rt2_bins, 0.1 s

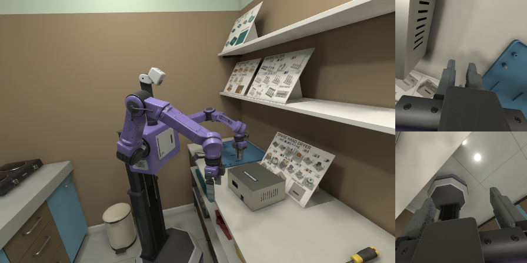R 501 -251 213, 0 0 -100, -1 -100 0, 94. L 532 239 129, 0 0 -100, -79 61 -1, 21. Base. Camera 702 -876 682, -36 88 -30, 93 36 -8

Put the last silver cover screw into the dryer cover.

0 128 128 128 128 128 128 0 119 140 124 128 129 157 198 128 128 128
